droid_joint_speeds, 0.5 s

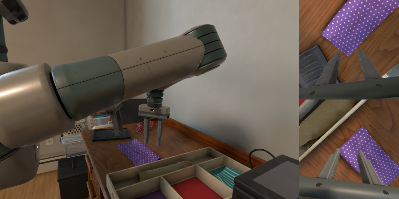R joints 109 10 -113 98 -70 70 42, 553 22 95, -4 -1 -100, -60 80 2, 46. L joints 103 52 -103 136 84 -80 46, 476 225 94, 17 -2 -99, -61 -79 -9, 46. Torso joints 580. Base. Camera 158 -584 423, 52 84 -18, 85 -52 2

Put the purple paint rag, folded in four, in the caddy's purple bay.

[-0.10, -0.22, -0.03, -0.47, 0.21, 0.08, 0.44, 0.64, -0.07, -0.25, 0.00, -0.08, -0.05, 0.00, 0.88, 0.64, 0.002, 0.000, 0.000, 0.000]
